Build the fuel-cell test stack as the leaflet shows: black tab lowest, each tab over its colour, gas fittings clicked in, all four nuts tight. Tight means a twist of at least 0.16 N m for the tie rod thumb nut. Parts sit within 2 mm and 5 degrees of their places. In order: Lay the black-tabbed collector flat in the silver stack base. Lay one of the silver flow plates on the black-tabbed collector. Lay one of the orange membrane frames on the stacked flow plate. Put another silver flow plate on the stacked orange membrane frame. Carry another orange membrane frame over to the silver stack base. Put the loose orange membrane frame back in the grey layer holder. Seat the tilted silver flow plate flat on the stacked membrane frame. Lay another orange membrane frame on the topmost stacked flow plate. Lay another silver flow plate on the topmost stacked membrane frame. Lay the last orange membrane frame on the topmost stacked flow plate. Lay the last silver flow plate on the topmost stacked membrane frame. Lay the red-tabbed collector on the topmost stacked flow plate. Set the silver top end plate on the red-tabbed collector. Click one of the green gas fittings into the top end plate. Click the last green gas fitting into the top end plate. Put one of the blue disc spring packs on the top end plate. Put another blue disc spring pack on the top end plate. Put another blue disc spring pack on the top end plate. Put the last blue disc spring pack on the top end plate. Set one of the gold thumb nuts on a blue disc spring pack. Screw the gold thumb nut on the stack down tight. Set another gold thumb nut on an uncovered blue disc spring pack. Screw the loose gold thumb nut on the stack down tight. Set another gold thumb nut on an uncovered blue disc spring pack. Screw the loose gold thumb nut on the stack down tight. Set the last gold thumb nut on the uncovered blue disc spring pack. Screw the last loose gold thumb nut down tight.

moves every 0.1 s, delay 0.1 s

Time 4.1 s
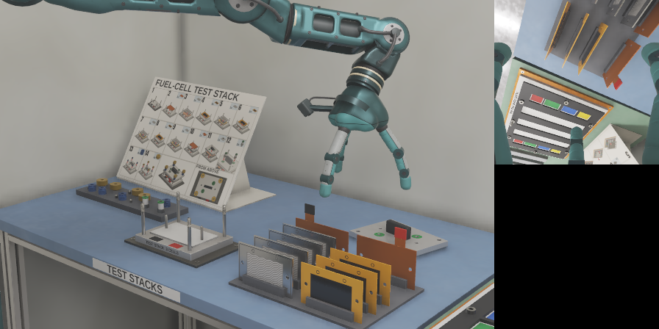C516 R548602581500600500568500573148t500416653i573542653m427542653e498524584

hold
R504500502500501498500t500506500i495497500m505497500
R511501504499503494500t500512500i490494500m510494500
R519503508499505489500i490494500m510494500
R526502511500507485500t500509500i491495500m509495500e497518505
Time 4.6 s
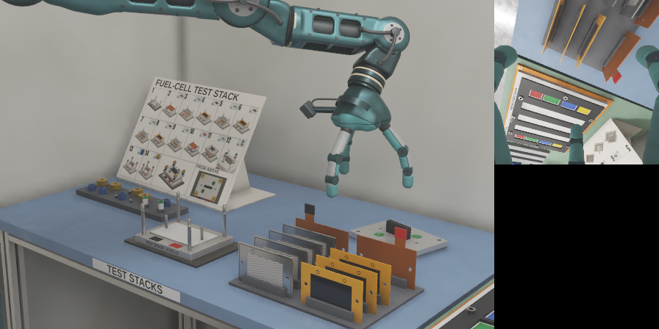C516 R553602583509600499571494570131t500426653i564537653m436537653e498526585

R525500512499509485500t500506500i491495500m509495500e494520506
R520499512499510486500t500505500i491495500m509495500
R517497513499510487500t500505500i491495500m509495500
R515497512499511488500t500507500i491495500m509495500
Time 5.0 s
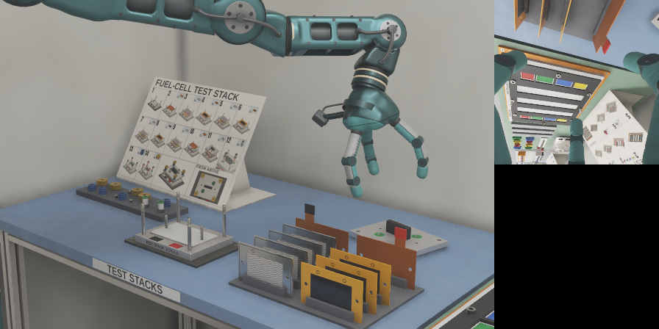C516 R563602588530595495578479560111t500433653i554531653m446531653e495534588

R514496512500511488500t500508500i490495500m510495500
R514495513501511488500t500508500i490494500m510494500
R513495512501511489500t500508500i490494500m510494500
R512494512501512489500t500508500i490494500m510494500
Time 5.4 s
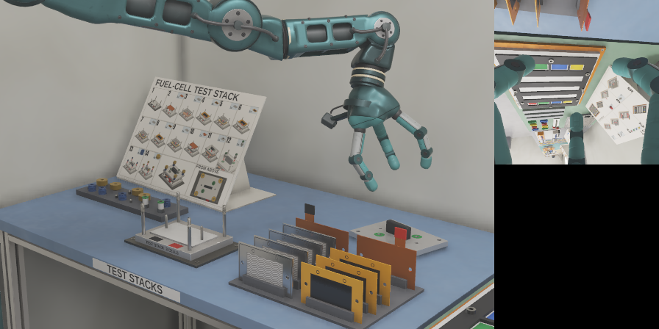C516 R569600593543590490581466547090t500442653i544525653m456526653e494536590

R510495513502512489500t500508500i490494500m510494500
R509495512502511490500t500508500i489494500m511494500
R508493512502511490500t500511500i489494500m511494500
R507493512503512490500t500512500i489493500m511494500
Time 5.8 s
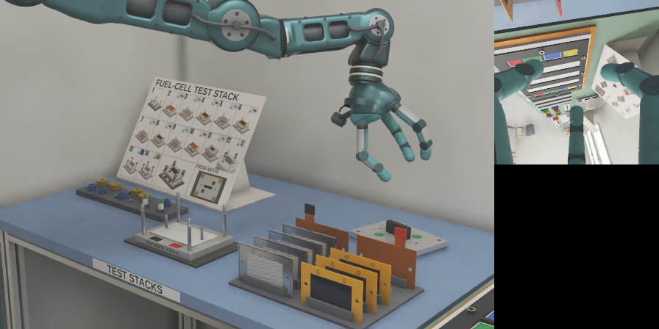C516 R574597599556581483582450529062t500453653i531518653m469518653e493537595

R506494512504512491500t500512500i489493500m511493500
R505494513504512491500t500513499i489493499m511493499
R504493513504513491500t500513499i494497499m506497499
R502494512504513491500t500513500i495497500m505497500
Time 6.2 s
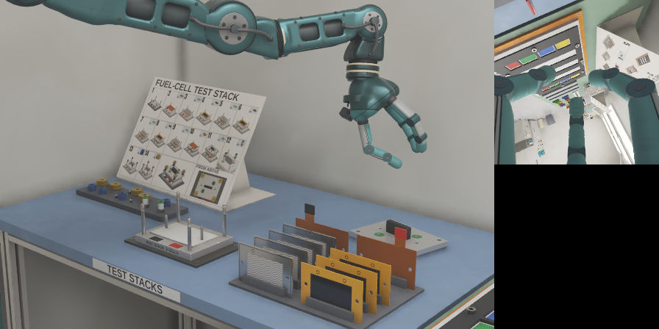C516 R576594604562575477579439512036t500467653i520511653m480511653e492538597

R502493512504512491500t500512500i497498500m503498500
R500495512505512492500t500503499i494497498m506497498
R499495512506512493500t500513494i480489489m520489489
R499495512506512493500t500502500i499499500m501499500
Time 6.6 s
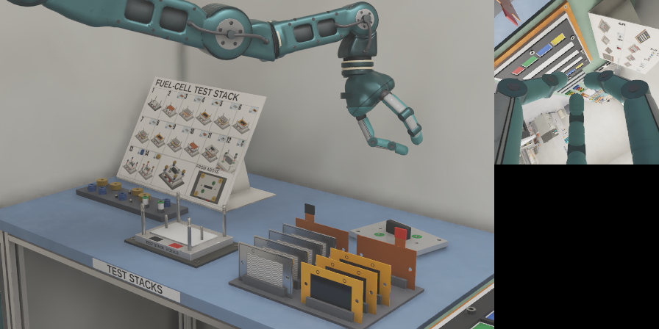C516 R576591609566569470571430493020t500478652i515508652m485508652e490541600

R498495513506513493500t500510497i491495495m509495495
R496496513506513494500t500495504i509505505m491505505
R495496513507512494500t500498502i507504503
R495497513507512494500
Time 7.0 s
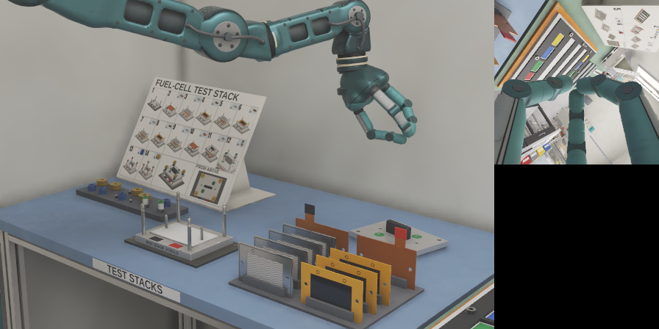C516 R575589614566566463560425473009t500484651i510506650m490506650e488543603

R494497513507513494500
R493497514508513495500
R492498514508513496500
R491498514508512496500
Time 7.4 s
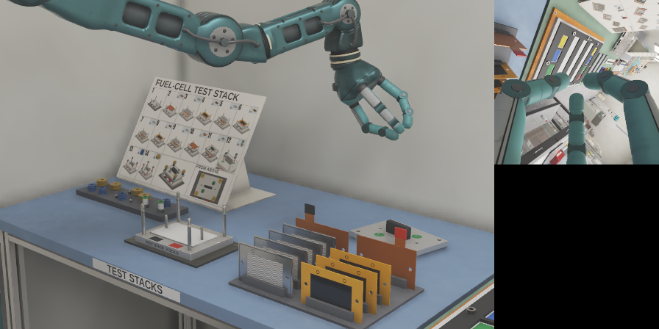C516 R571588621562566457545425451020t500482653i516509652m485509653e485545607

R490499515509512496500
R490499514509512497500
R489499515509512497500
R488501516509512498500
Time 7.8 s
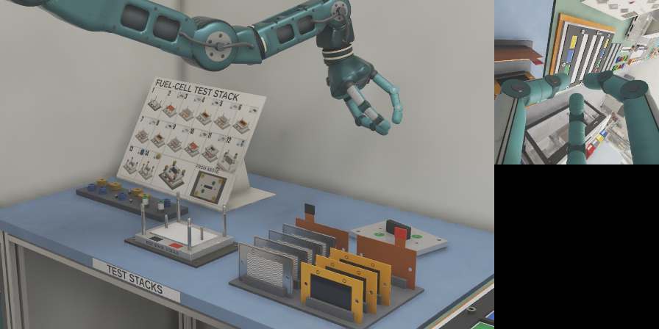C516 R567587626558568455533431436020t500482653i516509652m485509653e483547608

R488501516510512498500
R488500517510512498500
R486501517510512499500
R486501517510512500500
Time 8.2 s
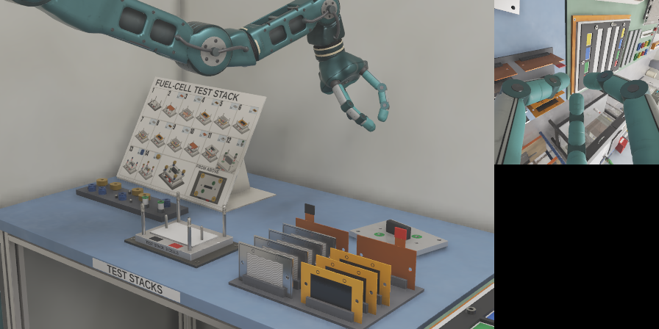C516 R561588634551574456517441421020t500482653i516509652m485509653e480550611

R485501519511512500500
R485500519511511501500
R484501519511511501500
R484501520511511501500
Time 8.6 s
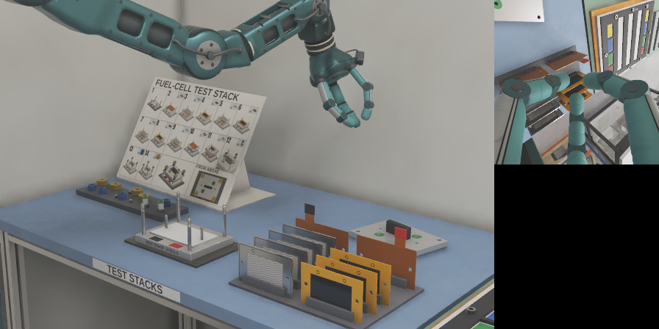C516 R553588643542582461501457410020t500482653i516509652m484509653e477553614

R483501521511511502500
R482500521511511503500
R482501521511511503500
R482500522511510503500
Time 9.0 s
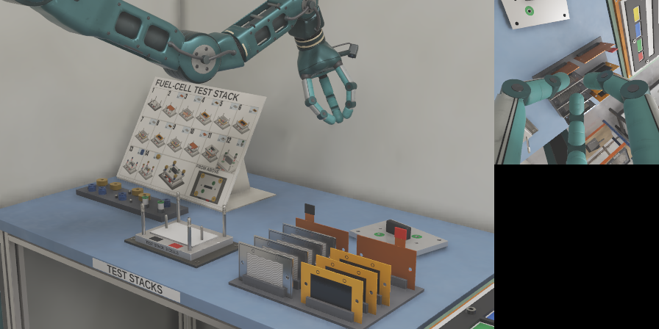C516 R546589651533589468488470405020t500482653i516509652m484509653e475554615

R481500522512510504500
R480500523512510504500
R480499523511510505500
R480498523511510505500
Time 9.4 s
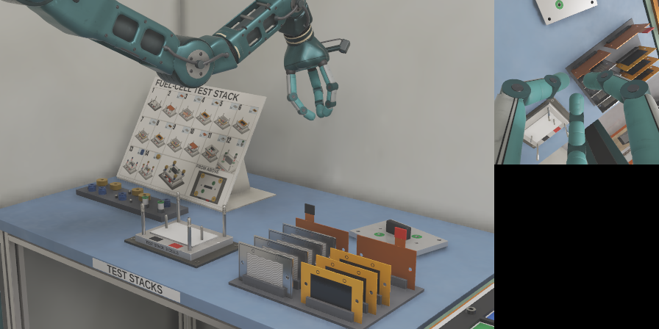C516 R535589663522596481473488405020t500482653i516509652m484509653e471557618

R481497522511509505500
R482497520511507505500
R485497517509506505500
R489498512506505504500
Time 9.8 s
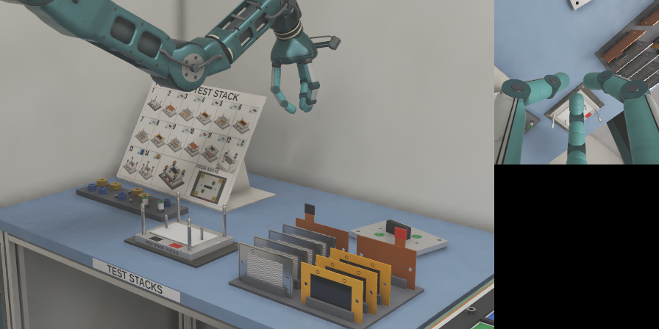C516 R527588672512599494462500408020t500482653i516509652m484509653e469559619

R493498507504503502500
R497500503
hold
hold
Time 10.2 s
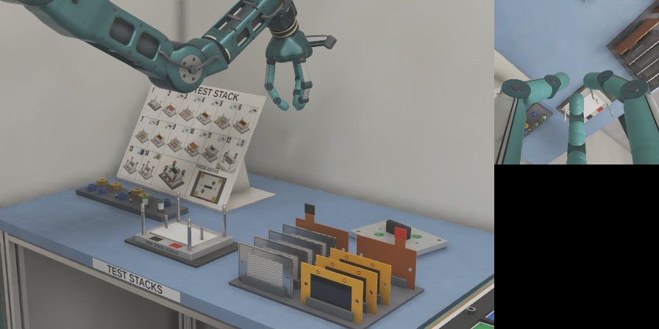C516 R525588674510599498459502409020t500482653i516509652m484509653e468559619

hold
B498500495
B493500481
R500499498 B486500463
R500498496 B480501448
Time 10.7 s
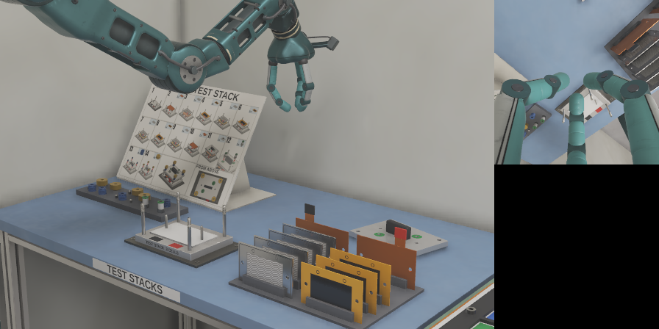C516 R527588671510599497457502410020t500482653i516509652m484509653e468559617

B477501439
R500498496 B477501439
B480501446
R500501503 B484501458
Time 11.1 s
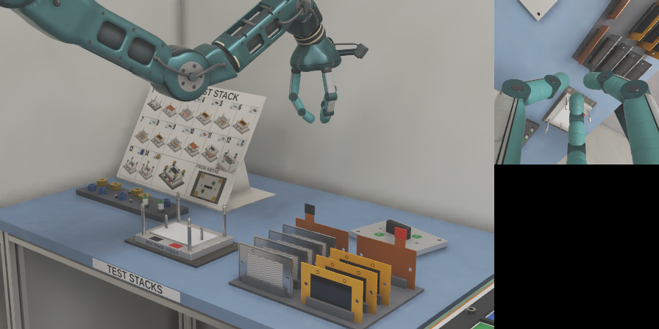C516 R539587635510599496441502420020t500482653i516509652m484509653e472559593

B490500475
R500502504
R500501504
R501501502
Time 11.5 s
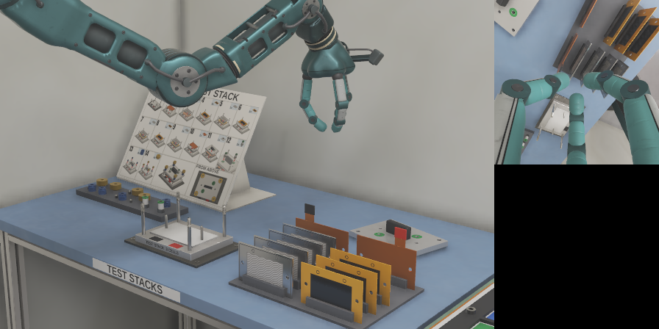C516 R541587624510599495436502424020t500482653i516509652m484509653e471559588

hold
hold
hold
hold
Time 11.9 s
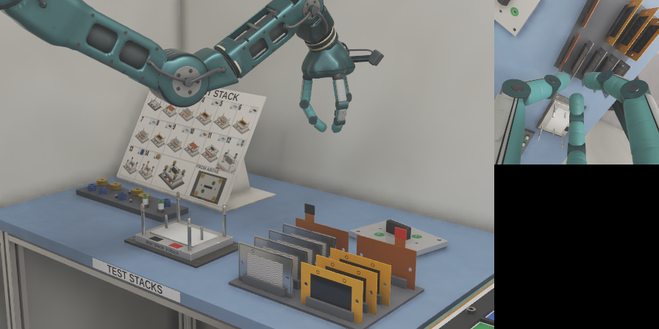C516 R541588625509599495436502423020t500482653i516509652m484509653e471559588

hold
hold
R500501500
R500504500e500504500
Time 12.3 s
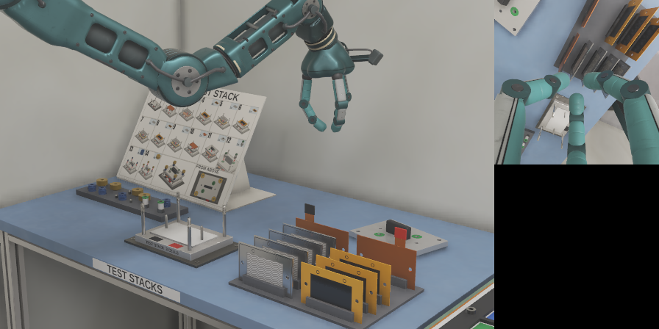C516 R541588625509599495436502423020t500482653i516509652m484509653e471559588

R500510500e500510500
R500516500e500517500
R500521500e500521500
R500525500e499523499
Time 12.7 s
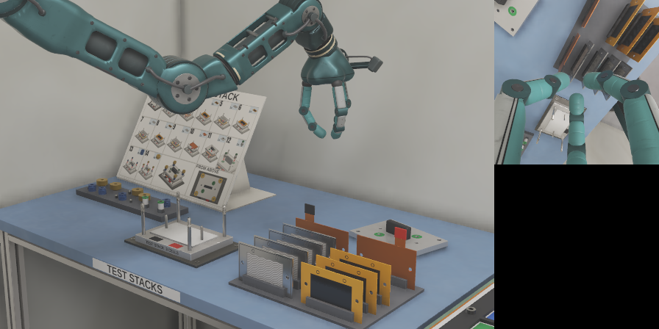C516 R541592625509599495436502423020t500482653i516509652m484509653e471564588

R500525500e499522499
R500522500e499520500
R500518500e500519500
R500518500e500520500
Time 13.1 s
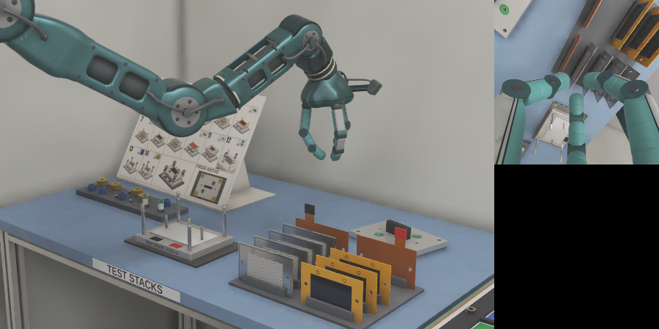C516 R541603625509599495436502423020t500482653i516509652m484509653e471573588

R500519500e500520500
R500520500e500520500
R500521500e500521500
R500521500e500521500
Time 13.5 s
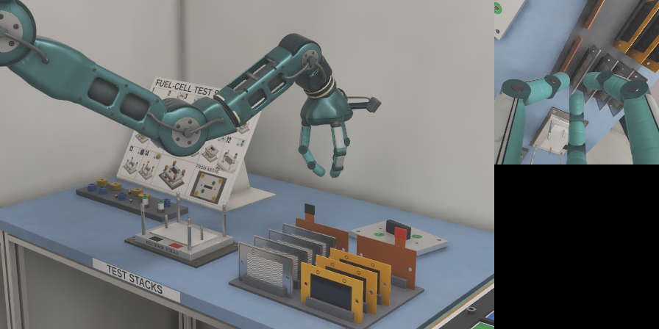C516 R541611625509599495436502423020t500482653i516509652m484509653e471582588

R500520500e500520500
R500520500e500520500
R500520500e500520500
R500520500e500520500
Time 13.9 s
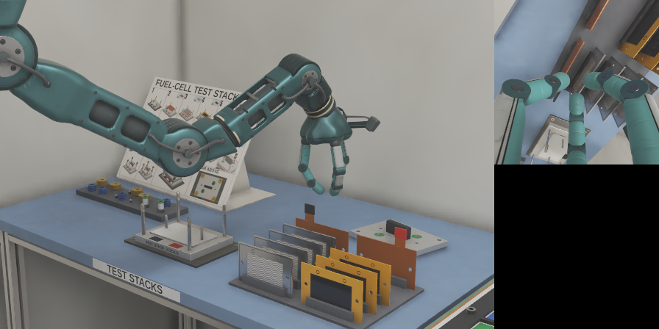C516 R541622625509599495436502423020t500482653i516509652m484509653e471594588

R500519500e500520500
R500518500e500520500
R500514500e501518501
R500508500e501511501
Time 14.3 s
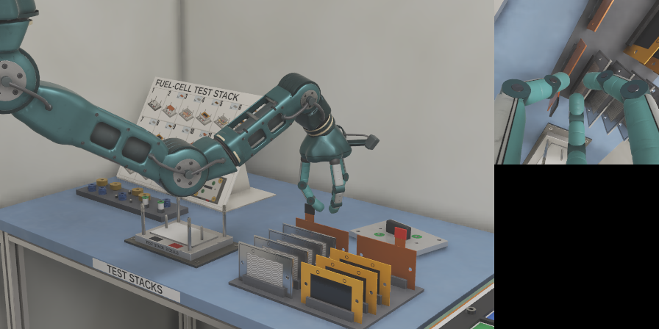C516 R541629625509599495436502423020t500482653i516509652m484509653e471600588

hold
hold
hold
hold
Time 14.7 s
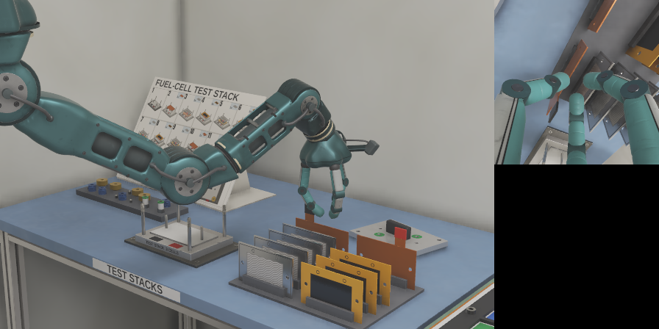C516 R541631625510599495436502423020t500482653i516509652m484509653e471603588

hold
R500507501499500499500
R499514502498500498500
R499519502498500498500
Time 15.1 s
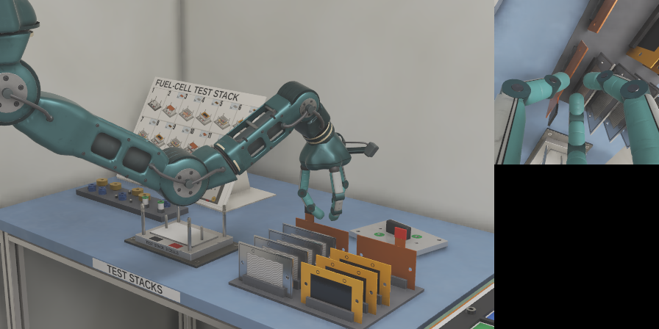C516 R541634626511599493436502423020t500482653i516509652m484509653e470604589

R500519502498500498500
R500518501
R500515501500500499500
R500508500500500499500
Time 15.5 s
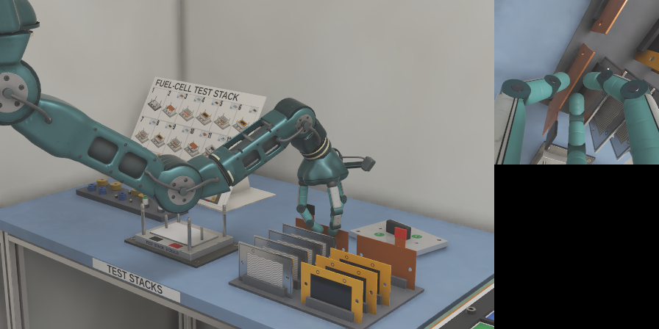C516 R541642626513599492436502423020t500482653i516509652m484509653e468608588

hold
R500500500
Rt500503500i498499500m503498500
Rt500505500i496498500m505497500
Rt500505500
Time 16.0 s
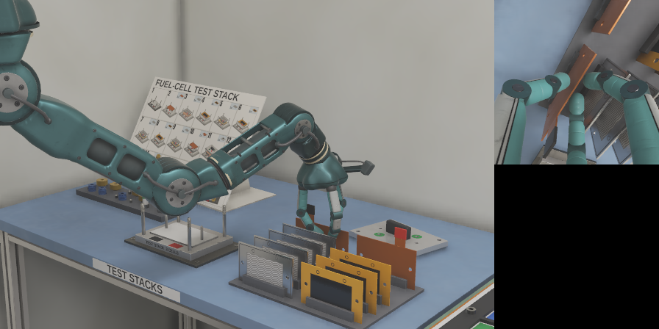C516 R541642626513599491436502423018t500483653i515509652m485508653e467608588

Rt500505500i496498500m505497500
Rt500505500i496498500m505497500
Rt500505500i496498500m505497500
Rt500500499i496498500m505497500
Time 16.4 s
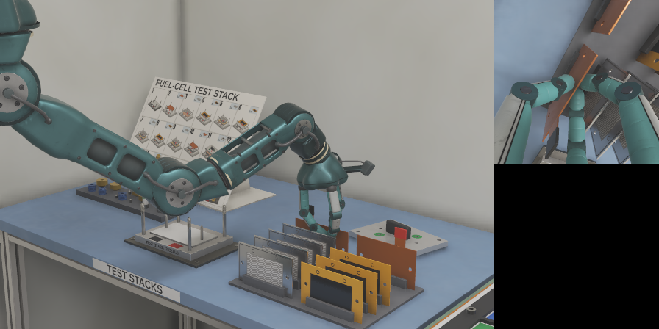C516 R541642626513599492436502423006t500488653i511506652m491505653e467608588

Rt500499499i496497500m501499499
Ri495497500
Rt500502499i499499499m503498498
Rt500513494i487492490m517490490
Rt500523487i475485478m529483478
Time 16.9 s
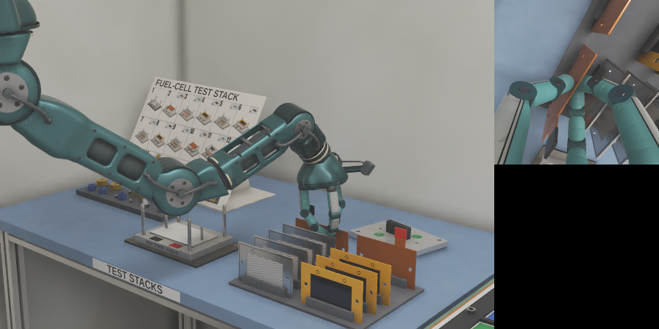C516 R541642626513599491436502423003t500487653i507504653m492504653e467608588

R500498500t500529481i467481469m535480467
R500487500t500527481
R498474500501499499500
R490467502503495494500i469482471
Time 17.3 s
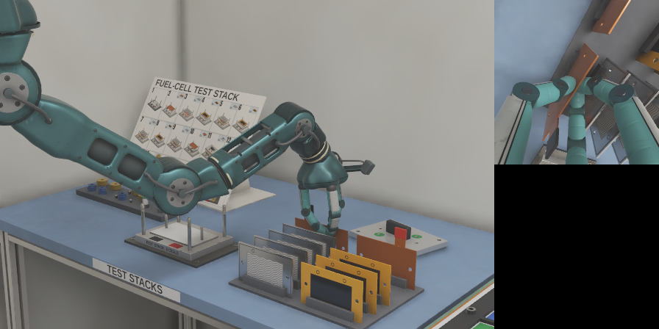C516 R541641626513599491436502423000t500491652i505503651m495503652e468607589

R481467505505491489500t500526482
R474477508507490488500
R470488509507490488500
R469495509507490487500
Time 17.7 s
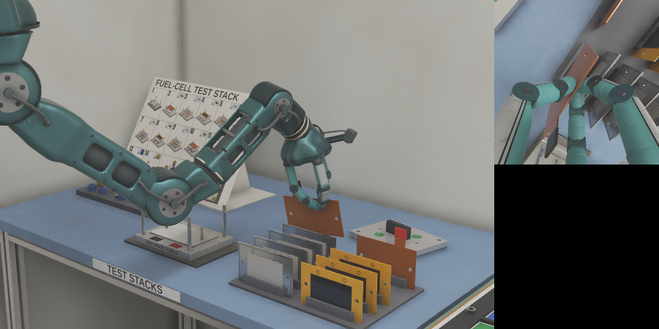C516 R535628628527596501446516417000t500491651i505503651m495503652e463614587

R470498509508490487500
R472499508509491487500
R472499507510492488500
R472499507511494488500
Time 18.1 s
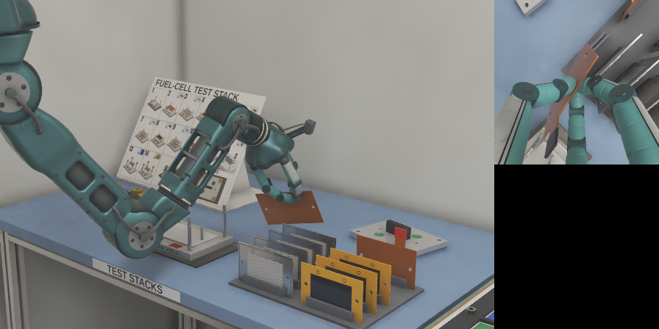C516 R522626632545588518464536414000t500491651i505503651m495503652e449627582

R473499508512495488500
R474499508513495489500
R473499508514496489500
R473499508515497490500
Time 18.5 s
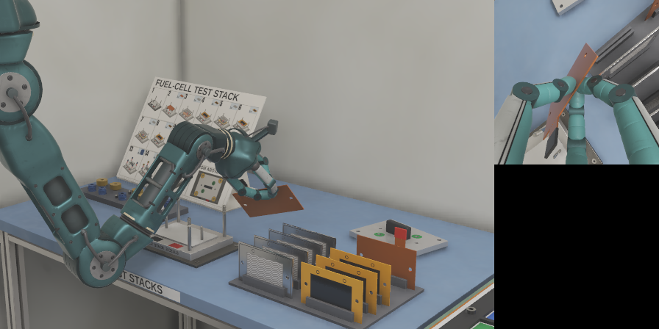C516 R509625637558571540481559422000t500491651i505503651m495503652e428639571

R473499507516498491500
R473499508517499492500
R472499508517500493500
R471499509517501494500
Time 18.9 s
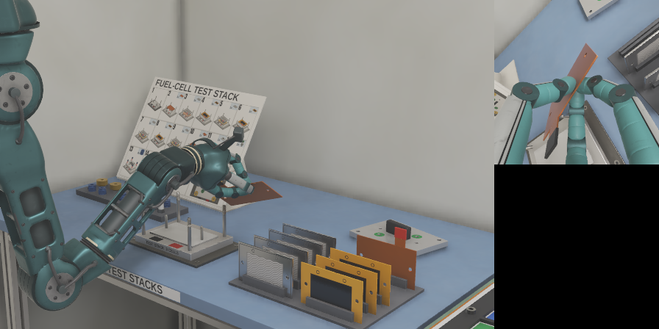C516 R498624640564554555491576436000t500491651i505503651m495503652e415643563

R469499510518501495500
R466499511519500497500
R463499512519500498500
R462502511517500499500
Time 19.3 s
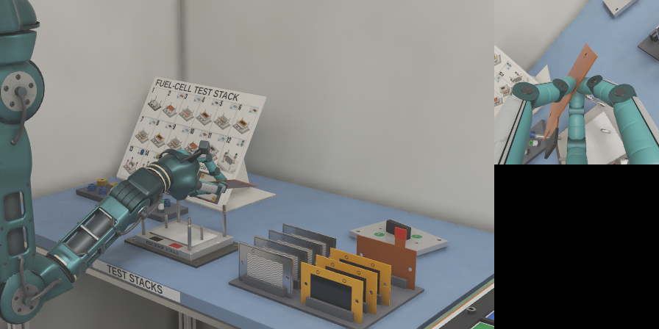C516 R484624644568533566496591458000t500491651i505503651m495503652e403643553

R463507510514501501500
R470518505511504503500
R479530499508506505500
R487536495505507504500
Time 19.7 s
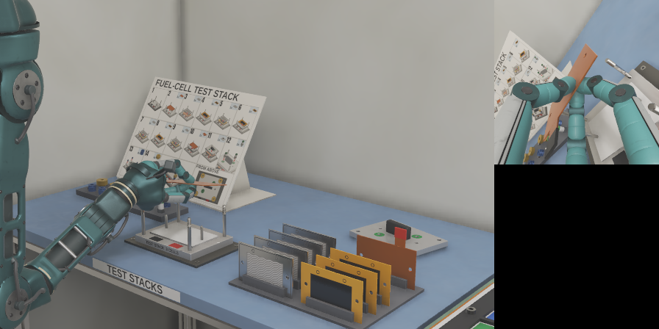C516 R467630647570520569492598480000t500491651i505503651m495503652e401642543

R492536493502506503500
R495528494501503502500
R497519496
R498510498
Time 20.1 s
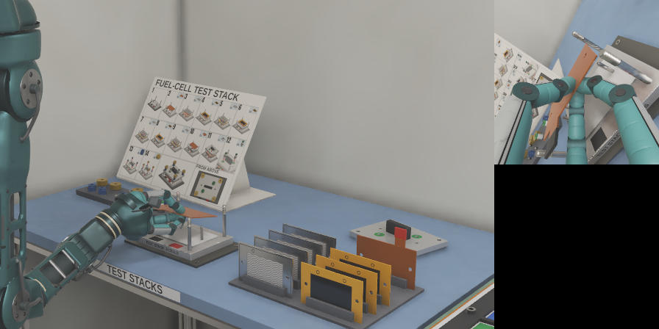C516 R464643645574520565487598484000t500491651i505503651m495503652e402642542

hold
hold
hold
R502500501501500500500
R504500503503499500500
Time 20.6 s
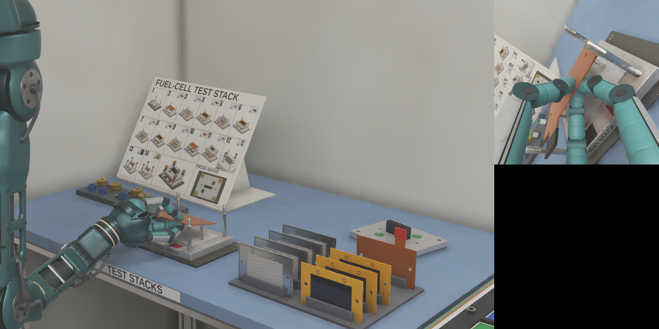C516 R464645645574521565487598484000t500491651i505503651m495503652e402642541

R503502503
R500504501502499499500
R499506500501500499500
R500509500499500501500
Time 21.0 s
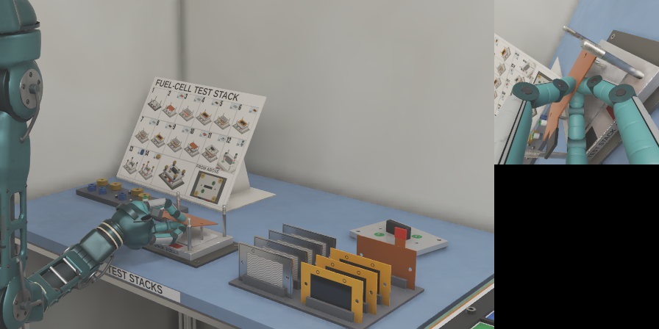C516 R465647646573518566487598487000t500491651i505503651m495503652e402642543

R500510500
R500510499499500501500
R500505499
hold
